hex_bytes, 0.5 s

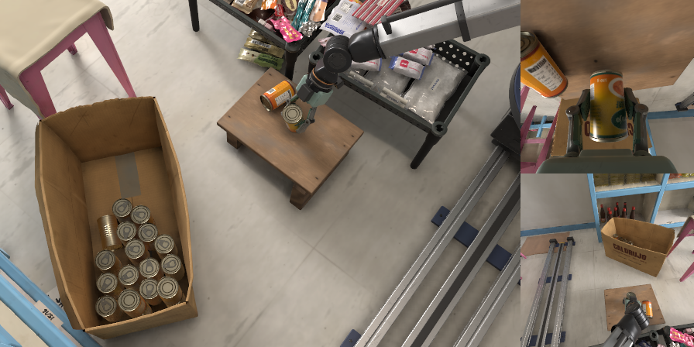R 124 1280 717, -40 86 -31, 61 0 -79, 52. Base. Camera 1484, 2 92 40, 100 -3 0

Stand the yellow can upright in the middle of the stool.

82A7D38297FE6317FD8F9800800800
